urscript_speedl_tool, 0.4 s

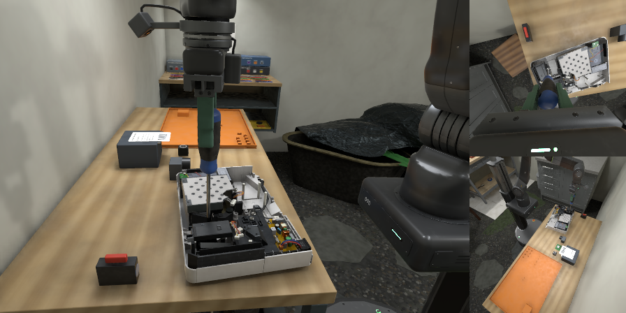R -34 144 398, 1 100 0, 1 0 100, 33. Camera 379, 2 41 91, 100 -5 0

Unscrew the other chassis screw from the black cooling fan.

speedl(in_tool([-0.003, 0.001, 0.010, 0.00, 0.00, 0.01]), a=5)
rq_move(254)
